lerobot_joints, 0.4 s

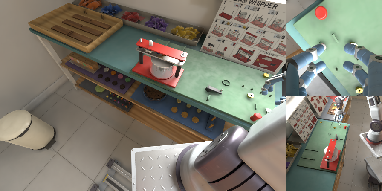R joints 57 21 124 0 36 -82, 541 -365 104, 0 1 -100, 90 43 0, 35, tips 18 -25 147, 18 26 147, -18 25 146, -18 -25 147. Torso joints 355. Head -5 56. Camera 301 184 534, 55 -5 -83, -9 -100 0
{"j1.pos": 56.8, "j2.pos": 20.6, "j3.pos": 123.8, "j4.pos": 0.4, "j5.pos": 35.8, "j6.pos": -82.4, "grip.pos": 27, "thumb_x.pos": 18.5, "thumb_y.pos": -25.1, "thumb_z.pos": 146.8, "index_x.pos": 18.4, "index_y.pos": 25.5, "index_z.pos": 146.8, "middle_x.pos": -18.4, "middle_y.pos": 24.9, "middle_z.pos": 146.3, "ring_x.pos": -18.4, "ring_y.pos": -25.0, "ring_z.pos": 146.7, "t1.pos": 355.0, "pan.pos": -4.9, "tilt.pos": 56.5}

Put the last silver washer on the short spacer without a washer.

{"j1.pos": 61.1, "j2.pos": 26.7, "j3.pos": 121.9, "j4.pos": 0.2, "j5.pos": 31.2, "j6.pos": -94.8, "grip.pos": 27, "thumb_x.pos": 18.5, "thumb_y.pos": -25.5, "thumb_z.pos": 146.8, "index_x.pos": 18.4, "index_y.pos": 25.4, "index_z.pos": 146.9, "middle_x.pos": -18.4, "middle_y.pos": 25.0, "middle_z.pos": 146.2, "ring_x.pos": -18.4, "ring_y.pos": -25.1, "ring_z.pos": 146.6, "t1.pos": 355.0, "pan.pos": -4.9, "tilt.pos": 56.5}
